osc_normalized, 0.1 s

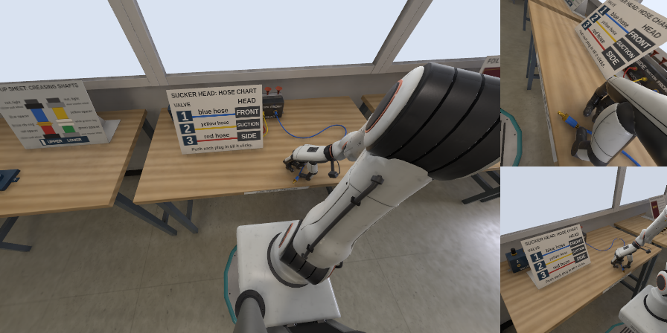R 405 -111 837, -6 7 -100, 67 74 1, 14, tips 24 42 154, 25 92 156, 9 62 105, -14 57 94, -30 56 85. Base. Camera 11 149 1518, 56 -5 -83, -10 -100 0

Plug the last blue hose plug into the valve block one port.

[0.000, 0.000, 0.000, 0.000, 0.000, 0.000, 0.78, 0.000, 0.000, 0.000, 0.000, 0.000, 0.000, 0.000, 0.000, 0.000, 0.000, 0.000, 0.000, 0.000, 0.000, 0.000, 0.000, 0.000, 0.000]
